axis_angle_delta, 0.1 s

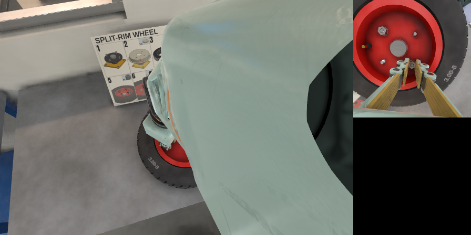R 647 -138 894, 0 0 -100, -45 90 0, 18. Base. Camera 450 -39 1575, 35 -23 -91, -52 -85 1

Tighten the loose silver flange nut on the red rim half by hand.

position: -0.1 -0.1 0.0; rotation: 0.00 0.00 -1.00 20.0; gripper: 1.0
base: 0.0 0.0 0.0
